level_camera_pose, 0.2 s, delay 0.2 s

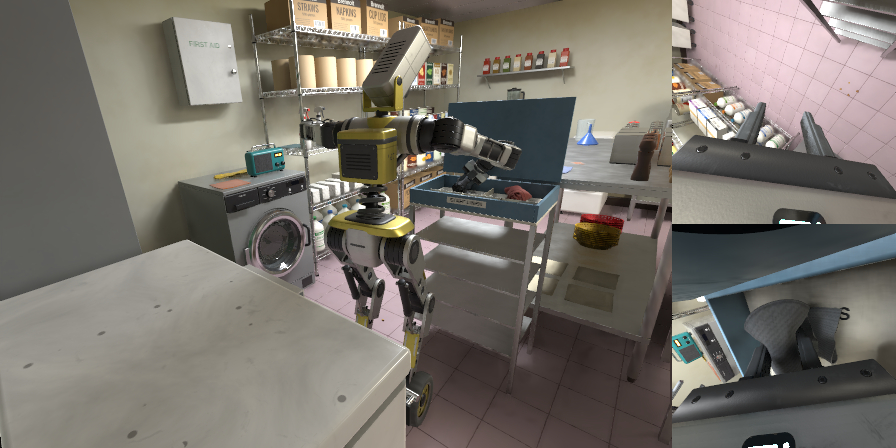R 579 421 1577, -45 75 48, 57 66 -48, 32. L 223 290 1678, 33 82 47, -48 58 -66, 50. Base. Camera 1266, -2 34 94, 100 6 0
R645605644455575548557566452032 L556573669533582547452558434050 B500500500

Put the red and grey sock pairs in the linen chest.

R645605644454574549557567452036
